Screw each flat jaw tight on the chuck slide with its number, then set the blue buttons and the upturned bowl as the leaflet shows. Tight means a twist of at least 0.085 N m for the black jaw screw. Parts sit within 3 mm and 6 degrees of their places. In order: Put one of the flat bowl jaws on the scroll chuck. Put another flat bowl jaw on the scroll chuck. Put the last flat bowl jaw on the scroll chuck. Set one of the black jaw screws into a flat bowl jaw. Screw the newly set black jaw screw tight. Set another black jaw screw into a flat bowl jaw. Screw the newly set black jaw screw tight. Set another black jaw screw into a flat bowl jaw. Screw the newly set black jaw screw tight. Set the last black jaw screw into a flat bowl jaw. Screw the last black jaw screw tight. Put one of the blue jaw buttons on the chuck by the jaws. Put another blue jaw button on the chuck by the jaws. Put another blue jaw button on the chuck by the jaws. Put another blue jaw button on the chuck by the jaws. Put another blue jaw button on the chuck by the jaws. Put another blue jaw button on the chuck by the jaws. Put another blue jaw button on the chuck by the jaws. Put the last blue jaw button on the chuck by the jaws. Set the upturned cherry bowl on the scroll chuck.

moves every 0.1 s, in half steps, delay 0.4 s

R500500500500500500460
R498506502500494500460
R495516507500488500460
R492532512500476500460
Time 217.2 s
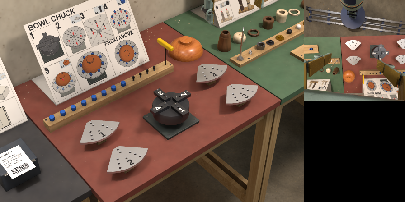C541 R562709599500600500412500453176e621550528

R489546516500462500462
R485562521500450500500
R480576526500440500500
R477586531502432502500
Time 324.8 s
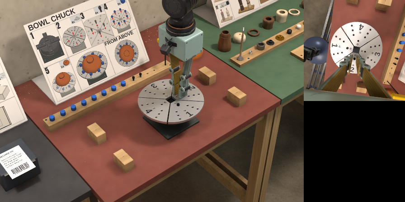C541 R519765574500600500423500564016e567577544

R500500500500416500500
R500500498500416498500
R500500500500418498500
R500500500500418500500
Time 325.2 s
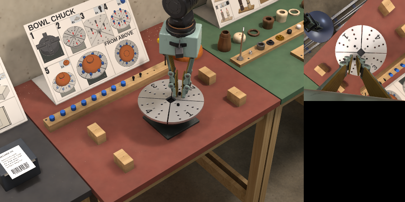C541 R519765575500600499400500508016e567577544

R502500502500418500500
R500500502500416500500
R500502500500416500500
R500500498500416500500
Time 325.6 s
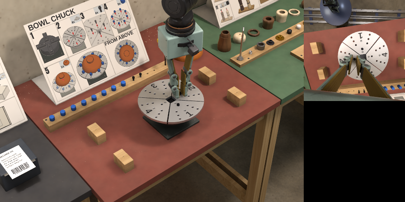C541 R519765574501600500414501449016e566577544

R500500500500418500500
R500500500500418500500
R502500500500418500500
R500500500500418500500
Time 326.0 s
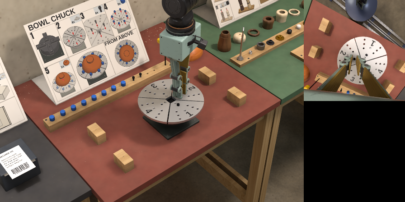C541 R519765574501600500459501409016e566577544

R500500500500416500500
R500500500500416500500
R500500500500418500500
R500498500500418498500
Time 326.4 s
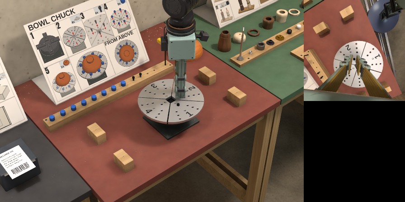C541 R519765574501600501519501402016e567577544

R500498500500418498500
R500500500500416500500
R500502500498416500500
R500500500498416500500
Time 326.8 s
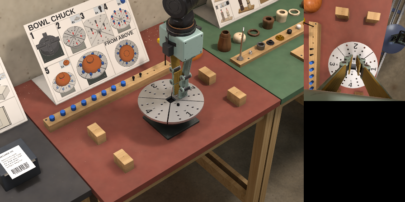C541 R519765574500600501572500431016e567577544

R500500500500418500500
R500498500500418500500
R500500500500418500500
R500500502500416500500
